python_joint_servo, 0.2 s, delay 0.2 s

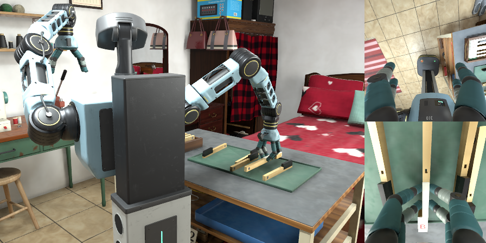R joints 27 138 -98 95 -31 44 94, 37 -670 43, 0 -1 -100, 98 21 0, 7, tips 19 -10 131, 19 13 131, -19 12 131, -19 -11 131. L joints 139 2 -111 42 -44 115 -49, 475 60 429, 0 0 -100, 0 -100 0, 112, tips 19 66 131, 19 -66 131, -19 -66 131, -19 66 131. Torso joints 614. Base. Camera -874 406 520, 81 -54 -23, -56 -83 0
right.servo_j([0.473, 2.402, -1.715, 1.653, -0.541, 0.772, 1.644])
right.gripper.move(0.007)
right.move_thumb(0.019, -0.010, 0.131)
right.move_index(0.019, 0.013, 0.131)
right.move_middle(-0.019, 0.012, 0.131)
right.move_ring(-0.019, -0.011, 0.131)
left.servo_j([2.422, 0.041, -1.934, 0.727, -0.765, 2.010, -0.860])
left.gripper.move(0.112)
left.move_thumb(0.019, 0.066, 0.131)
left.move_index(0.019, -0.066, 0.131)
left.move_middle(-0.019, -0.066, 0.131)
left.move_ring(-0.019, 0.066, 0.131)
torso.move(0.614)
base.move(0.000, 0.000, 0.000)

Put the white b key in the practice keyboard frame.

right.servo_j([0.447, 2.467, -1.646, 1.660, -0.538, 0.850, 1.618])
right.gripper.move(0.000)
right.move_thumb(0.019, 0.004, 0.125)
right.move_index(0.019, -0.008, 0.121)
right.move_middle(-0.019, -0.009, 0.121)
right.move_ring(-0.019, 0.006, 0.122)
